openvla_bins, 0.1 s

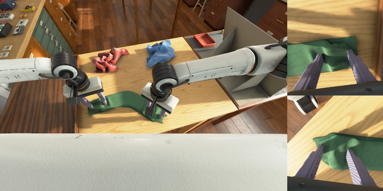R 56 78 522, 0 50 87, -81 -50 29, 56. L -228 43 545, 1 50 87, -94 29 -16, 59. Base. Head 0 60. Camera 510, 0 -50 -87

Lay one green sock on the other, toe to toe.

128 128 128 128 128 128 112 128 127 126 128 128 128 117 128 128 128 128 128
